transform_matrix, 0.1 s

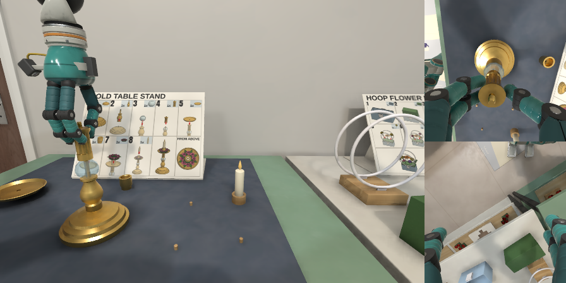R 424 -302 312, 0 0 -100, 0 100 0, 126, tips 0 -75 146, 12 74 147, -12 74 147. L 375 448 208, 0 -1 -100, 87 49 -1, 23, tips 0 19 145, 12 -20 147, -12 -21 147. Base. Camera 188 49 292, 82 50 -26, 52 -85 0
right matrix: -1.000 0.001 0.001 0.424 0.001 1.000 0.002 -0.302 -0.001 0.002 -1.000 0.312; gripper: 0.126; thumb: 0.000 -0.075 0.146; index: 0.012 0.074 0.147; middle: -0.012 0.074 0.147
left matrix: -0.494 0.869 -0.003 0.375 0.869 0.494 -0.005 0.448 -0.003 -0.005 -1.000 0.208; gripper: 0.023; thumb: 0.000 0.019 0.145; index: 0.012 -0.020 0.147; middle: -0.012 -0.021 0.147
base: 0.000 0.000 0.000

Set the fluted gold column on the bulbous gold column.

right matrix: -1.000 0.001 0.002 0.424 0.001 1.000 0.002 -0.302 -0.002 0.002 -1.000 0.313
left matrix: -0.863 0.505 0.000 0.373 0.505 0.863 -0.005 0.448 -0.003 -0.004 -1.000 0.208; gripper: 0.035; thumb: 0.000 0.026 0.145; index: 0.012 -0.026 0.147; middle: -0.012 -0.026 0.147
